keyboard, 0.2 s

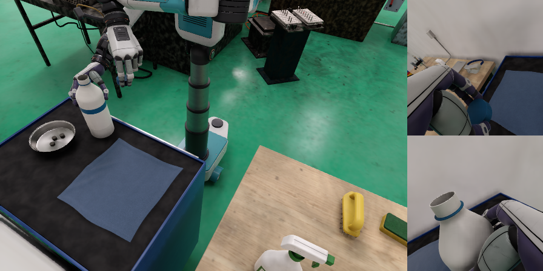R -358 561 641, 33 50 -80, -92 0 -38, 80, tips 15 0 122, 21 97 121, 4 93 123, -12 91 119, -28 92 103. L -207 423 577, -5 99 -13, -47 10 88, 31, tips 15 -22 121, 24 -68 123, 5 -69 122, -8 -29 64, -17 -31 56. Camera 779, 4 75 66, 100 -5 0

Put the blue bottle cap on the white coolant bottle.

R> x15 L> a45 r2 w19 i4 l1 x15 thumb 0 1 1
